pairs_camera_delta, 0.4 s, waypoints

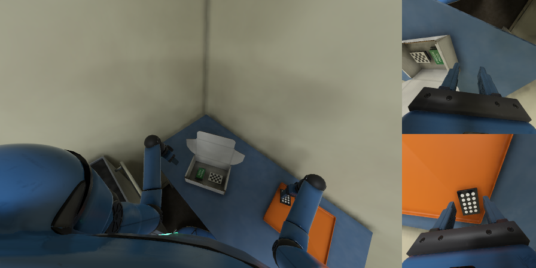R 494 357 783, 0 64 77, -94 -26 22, 63. L -169 163 857, 30 55 78, -76 -35 54, 44. Base. Camera 893, 0 -64 -77

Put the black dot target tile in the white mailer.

R: position x=+4 y=+3 z=+15 rotation rx=+0.0 ry=+0.3 rz=+0.3 grip=+4 | L: position x=+0 y=+0 z=+0 | base forward=+0 left=+0 turn_left=+0.0
